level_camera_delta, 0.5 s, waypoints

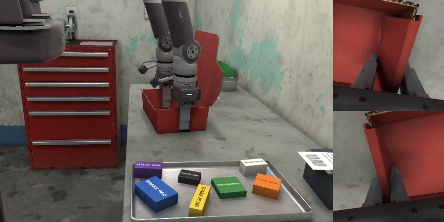R 60 333 862, 0 100 0, -24 0 97, 13. L 4 334 1085, 1 100 0, -24 0 97, 41. Base. Camera 358, 1 32 95, 100 -3 0

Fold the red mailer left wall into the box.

R500500500500500500493 L498500507496500499476 B500500500
